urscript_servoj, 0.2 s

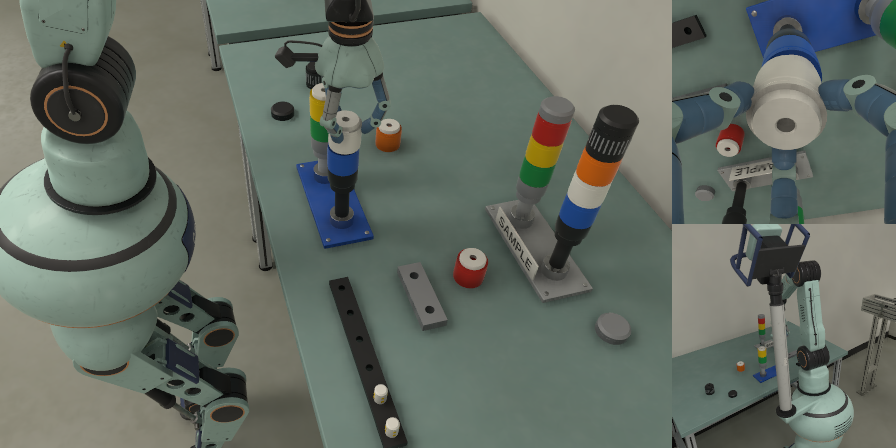R joints 10 -1 124 2 49 -57, 337 -62 227, 0 0 -100, 70 71 0, 41, tips 0 -29 146, 27 16 145, -22 13 146. Torso joints 282. Base. Camera 133 -787 804, 17 66 -73, 97 -24 1
servoj([0.1830, -0.0134, 2.1697, 0.0316, 0.8568, -0.9941])
rq_move(182)
set_thumb([0.000, -0.029, 0.146])
set_index([0.027, 0.016, 0.145])
set_middle([-0.022, 0.013, 0.146])
set_torso([0.282])
set_base([0.000, 0.000, 0.0000])

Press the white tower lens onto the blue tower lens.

servoj([0.1768, 0.0030, 2.1800, 0.0267, 0.8305, -0.9845])
rq_move(208)
set_thumb([0.000, 0.004, 0.128])
set_index([-0.012, -0.007, 0.119])
set_middle([0.017, -0.008, 0.118])
set_base([0.000, 0.000, 0.0001])
